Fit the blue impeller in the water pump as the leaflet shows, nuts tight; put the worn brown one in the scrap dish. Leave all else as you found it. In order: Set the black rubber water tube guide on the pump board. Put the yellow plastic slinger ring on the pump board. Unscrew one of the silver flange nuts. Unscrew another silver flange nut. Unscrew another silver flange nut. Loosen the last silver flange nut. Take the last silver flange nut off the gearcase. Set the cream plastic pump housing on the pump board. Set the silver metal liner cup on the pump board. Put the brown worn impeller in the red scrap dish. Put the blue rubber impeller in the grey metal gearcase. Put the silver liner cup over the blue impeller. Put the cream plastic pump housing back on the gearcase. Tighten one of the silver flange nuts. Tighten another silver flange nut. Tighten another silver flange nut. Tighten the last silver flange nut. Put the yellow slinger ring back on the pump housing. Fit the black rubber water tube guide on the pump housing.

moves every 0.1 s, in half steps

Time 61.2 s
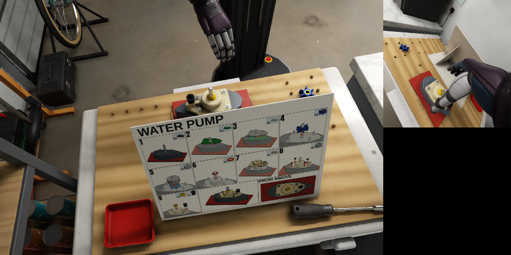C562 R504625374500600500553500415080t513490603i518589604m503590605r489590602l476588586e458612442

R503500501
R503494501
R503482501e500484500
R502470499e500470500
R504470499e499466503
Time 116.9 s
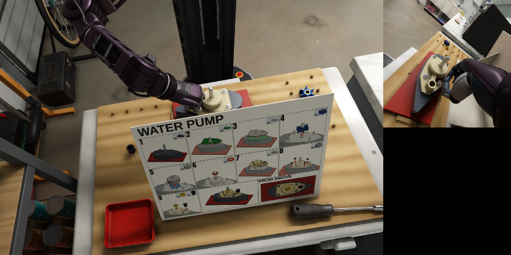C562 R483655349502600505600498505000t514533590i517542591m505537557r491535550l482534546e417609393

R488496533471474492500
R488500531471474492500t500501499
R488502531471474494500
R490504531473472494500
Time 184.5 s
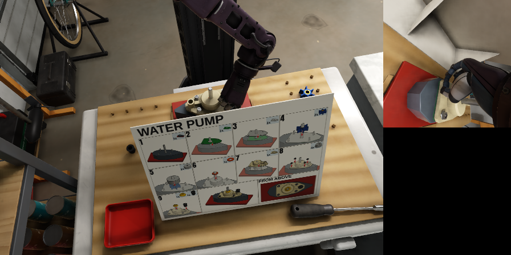C562 R509665351464593510474500403000t516535589i518543591m506537555r492535549l482535544e483575374

R498502530
R504502522m500501499r499500499l500500499
R513502507i500495498
R525502490t500504499m500500499r500500499
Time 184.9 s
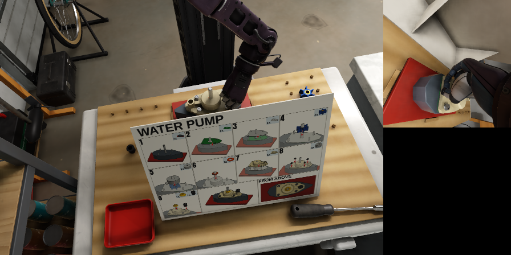C562 R510665354464593510474500403000t515534589i517542591m506538553r491536548l482535543e485574374

R524502470
R511500455t501505499
R487498465t501503499r500501499l500500499
R469498486t501501500i500498499m500500501r500500501l500500501
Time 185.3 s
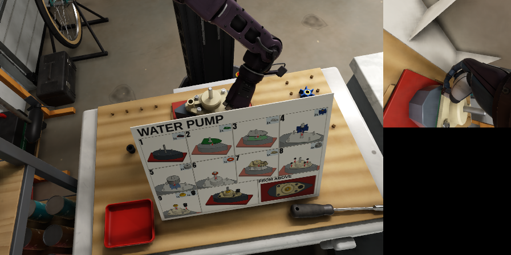C562 R511665346464593510474501403000t514534590i517542592m506538553r492536547l482535543e486577374

R471498510m500500502r500499502
R484498521t500501499m500499503r500499503l501499502
R496498526i500498498m500499503l501499502e504490504
R496500528t499503498i501495496m500500501
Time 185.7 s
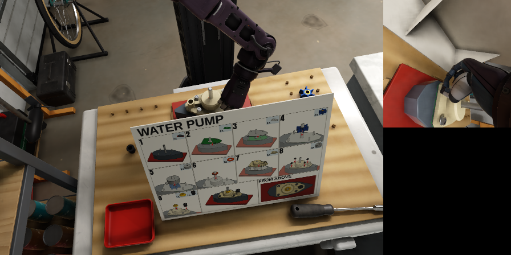C562 R509665349464593510474500403000t516535589i517544591m506537556r492535550l482534545e483575374

R496500530t499502499m500501499r500500499l500500499
R496500530i500494497r500501498
R500500524i498495498m500500498
R505502520m500500498r500501498l500501499
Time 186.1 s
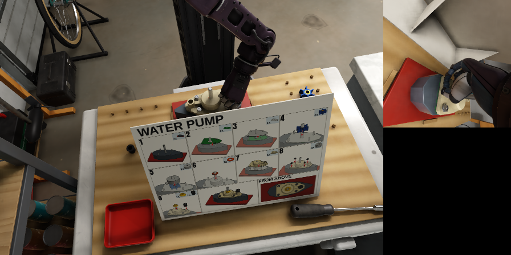C562 R509665353464593510475500403000t515534589i517542591m506538554r492536548l482534544e484574374

R515502507t500504499l500501499
R525502492
R522502470i501495497
R511500455
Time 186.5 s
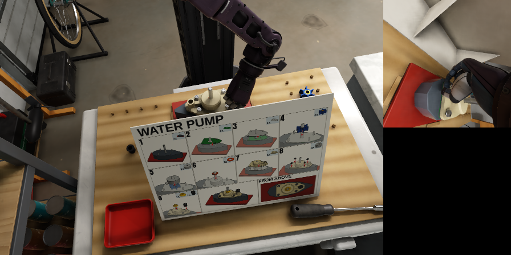C562 R512665350464593510474501403000t514535590i517543591m506538553r492536547l482535543e487576374

R489498463t501503498
R471498486t500501500i499498499m500500501r500500501l500500501
R471498510m500500502r500499502l501499502
R484498523m500499503
